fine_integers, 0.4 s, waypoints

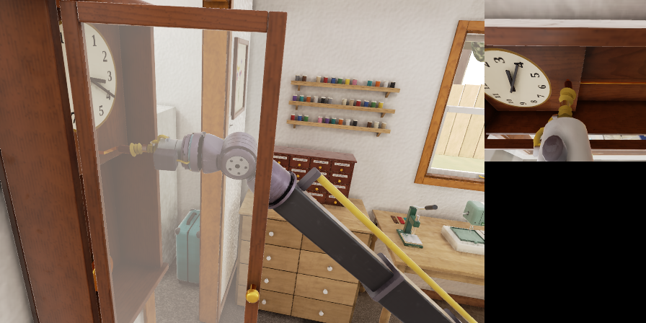R 538 870 1653, 60 80 0, 19 -15 -97, 40. Camera 15 995 1818, 77 -54 -34, -56 -83 6
53813,87038,165300,-15794,3242,-6988,4000

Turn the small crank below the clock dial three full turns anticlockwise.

49069,82459,164988,-15790,3303,-7037,4000
